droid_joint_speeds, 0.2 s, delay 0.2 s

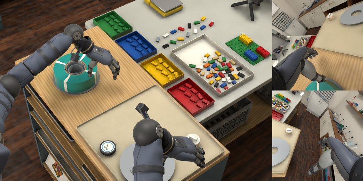R joints 102 13 -74 83 -116 96 -115, 596 5 1167, 0 0 -100, 100 0 0, 96, tips 15 -12 123, 21 106 124, 4 106 125, -13 107 122, -28 104 102. L joints 31 65 -1 69 80 -81 -39, 523 588 967, 0 0 -100, -93 37 0, 83, tips 15 2 124, 21 -96 125, 4 -95 126, -12 -96 122, -27 -96 107. Torso joints 682. Camera 250 -602 2218, 22 63 -74, 95 -30 3

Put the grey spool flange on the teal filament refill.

[0.00, 0.00, 0.00, 0.00, 0.00, 0.00, 0.00, 0.00, 0.000, 0.000, 0.000, 0.000, 0.000, 0.000, 0.000, 0.000, 0.000, 0.000, 0.000, 0.000, 0.000, 0.000, 0.000, 0.09, -0.19, -0.31, 0.68, -0.74, 0.06, 1.40, 0.10, 0.000, 0.006, 0.000, 0.000, 0.000, 0.000, 0.000, -0.006, 0.000, 0.000, -0.005, 0.000, -0.002, -0.005, -0.003, 0.000]
